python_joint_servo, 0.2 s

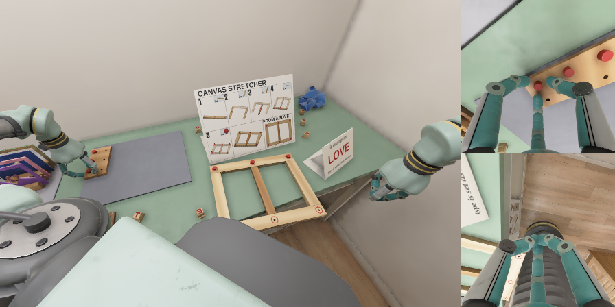R joints 95 45 -100 100 -118 98 -4, 509 -243 956, 1 0 -100, -88 -47 -1, 0, tips 0 -6 146, 4 3 147, -5 2 147. L joints 70 106 -96 83 -103 77 0, 189 713 885, 0 0 -100, 68 73 0, 32, tips 0 24 147, 21 -12 147, -20 -12 146. Torso joints 387. Base. Head 27 48. Camera 94 38 1420, 59 30 -75, 45 -89 0
right.servo_j([1.653, 0.781, -1.753, 1.740, -2.064, 1.718, -0.064])
right.gripper.move(0.000)
right.move_thumb(0.000, -0.006, 0.146)
right.move_index(0.004, 0.003, 0.147)
right.move_middle(-0.005, 0.002, 0.147)
left.servo_j([1.214, 1.857, -1.675, 1.455, -1.789, 1.346, -0.002])
left.gripper.move(0.032)
left.move_thumb(0.000, 0.024, 0.147)
left.move_index(0.021, -0.012, 0.147)
left.move_middle(-0.020, -0.012, 0.146)
torso.move(0.387)
base.move(0.000, 0.000, 0.000)
head.move(0.470, 0.840)

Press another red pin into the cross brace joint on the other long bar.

right.gripper.move(0.048)
right.move_thumb(0.000, 0.023, 0.124)
right.move_index(-0.031, -0.018, 0.110)
right.move_middle(0.032, -0.018, 0.109)
left.servo_j([1.214, 1.857, -1.677, 1.456, -1.788, 1.344, 0.000])
